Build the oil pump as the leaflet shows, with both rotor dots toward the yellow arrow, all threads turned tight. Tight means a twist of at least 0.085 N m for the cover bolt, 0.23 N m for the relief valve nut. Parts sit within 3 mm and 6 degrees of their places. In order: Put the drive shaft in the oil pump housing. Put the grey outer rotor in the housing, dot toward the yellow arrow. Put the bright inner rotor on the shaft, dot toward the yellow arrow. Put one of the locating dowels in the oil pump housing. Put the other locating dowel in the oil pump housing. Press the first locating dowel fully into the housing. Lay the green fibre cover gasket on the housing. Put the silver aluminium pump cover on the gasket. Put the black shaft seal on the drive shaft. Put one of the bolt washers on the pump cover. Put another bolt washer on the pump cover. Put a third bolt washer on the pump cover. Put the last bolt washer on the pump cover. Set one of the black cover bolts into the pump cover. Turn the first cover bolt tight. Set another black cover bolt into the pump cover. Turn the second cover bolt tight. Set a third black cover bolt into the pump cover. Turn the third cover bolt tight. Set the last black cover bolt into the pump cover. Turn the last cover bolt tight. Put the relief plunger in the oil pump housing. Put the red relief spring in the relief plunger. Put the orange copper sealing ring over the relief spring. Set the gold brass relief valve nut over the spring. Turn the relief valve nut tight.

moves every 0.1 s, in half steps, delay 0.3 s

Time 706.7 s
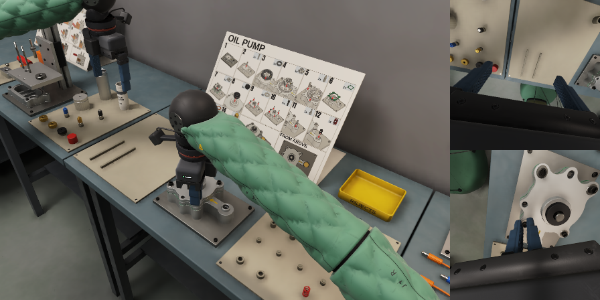C538 R487638386500600500525500597008e567612293 L428606458499600499576500435110e308583446

R501496498500584500500
R501496498501586498500
R501496498501584498500
R501496498500582500500
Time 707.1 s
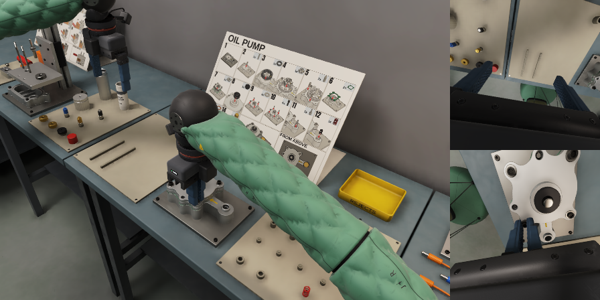C538 R487638386500600500574500567008e567612293 L428606458499600499576500435110e308583446

R501496498500584500500
R499496496500584500500
R499496496500582500500
R499496496500582500500
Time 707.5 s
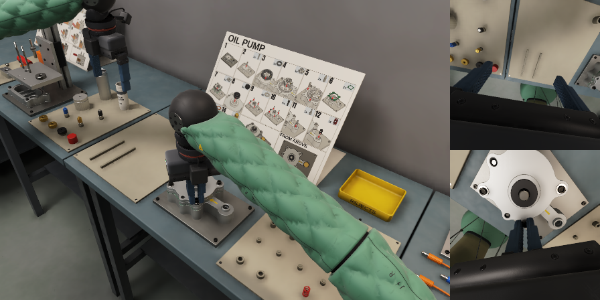C538 R488638386500600500599500513008e567613293 L428606458499600499576500435110e308583446

R501496498501582498500
R501496498501582498500
R501496498500584500500
R501496498500584500500
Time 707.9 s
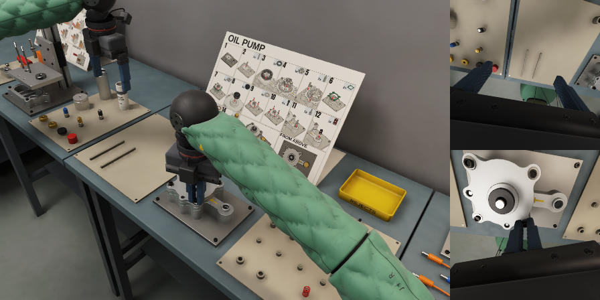C538 R488638385500600500589500455008e567614293 L428607458499600499576500435110e308583446

R501496498500584500500
R501496498500584500500
R499496498500584500500
R499496498500584500500
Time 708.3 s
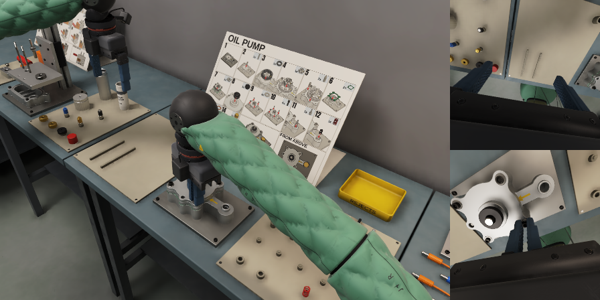C538 R488638384500600500549499413008e566614293 L428606458499600499576500435110e308583446

R499496498500564500500
R499496498500534500500
hold
hold
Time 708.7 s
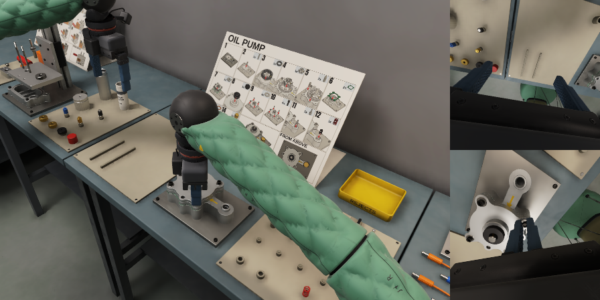C538 R487638384500600499492499400008e566615293 L428606458499600499576500435110e308583446

hold
R501498498500500500508
hold
hold
hold
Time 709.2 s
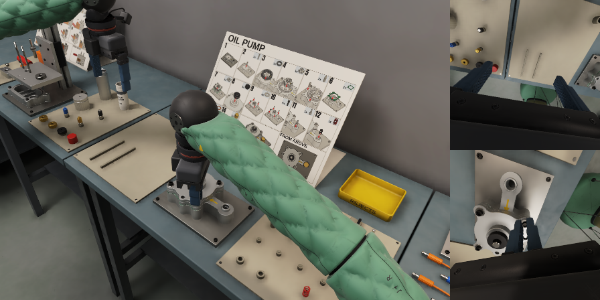C538 R487638384500600499482499402008e566615293 L428606458499600499576500435110e308583446

hold
hold
hold
hold
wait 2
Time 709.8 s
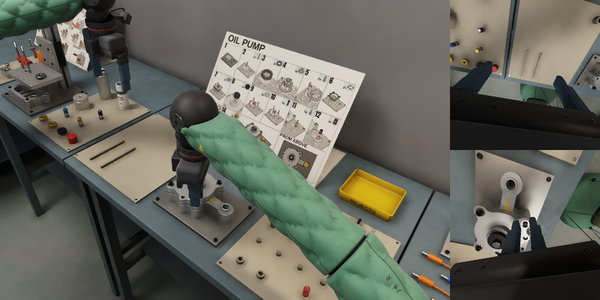C538 R487638384500600499483499402016e566615293 L428606458499600499576500435110e308583446

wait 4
R499496496500486500500
R499496496500462500500
R499496498500444500500
R501498498502436501500
R501498498502434501500
R501498496500436500500
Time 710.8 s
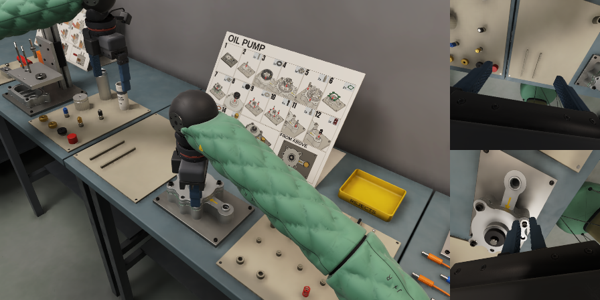C538 R487638384500600499506499400016e566615293 L428606458499600499576500435110e308583446

R499496498500436500500
R499496498500434500500
R501498498500436500500
R501498498500436500500
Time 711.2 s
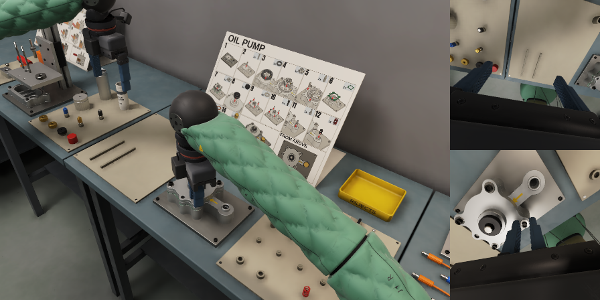C538 R488638384501600499550499414016e566615293 L428606458499600499576500435110e308583446

R501498498500436500500
R499496498500436500500
R499496498502434501500
R501496498502434501500
